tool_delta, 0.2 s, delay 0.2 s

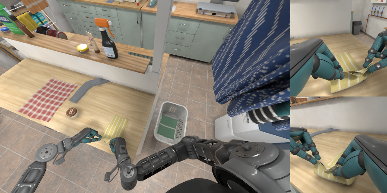R -202 637 45, -67 72 18, 7 -18 98, 0, tips 14 39 125, 16 53 126, 7 45 63, -10 43 56. L -279 635 73, 58 81 -7, -33 16 -93, 0, tips 14 -40 126, 16 -54 126, 7 -45 63, -10 -43 56. Base. Camera 722, 0 87 50, 100 0 0

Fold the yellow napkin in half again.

R491560490519507520500t502521492i503481492m500500500r500499501 L501437496477500483501t503478492i504522491m500500500r500500500 B500500500
